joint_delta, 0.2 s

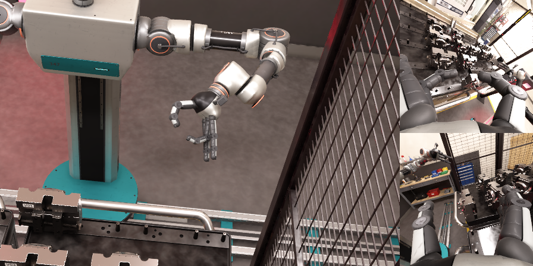R joints 46 37 -6 90 119 -82 52, 642 -249 285, 13 99 -7, 98 -14 -15, 126, tips 0 -75 145, 23 74 147, 0 74 147, -23 74 147. L joints 6 94 6 112 -56 27 -82, 566 351 393, 79 -55 -26, -36 -77 53, 34, tips 0 29 129, 23 -103 129, 0 -23 131, -23 -103 129. Torso joints 706. Camera 1670 298 1549, -69 6 -72, -3 99 12

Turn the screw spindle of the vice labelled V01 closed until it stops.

R500500500501500501502500 L504498494500501494497497t500496500i500499500m500501499r500499500
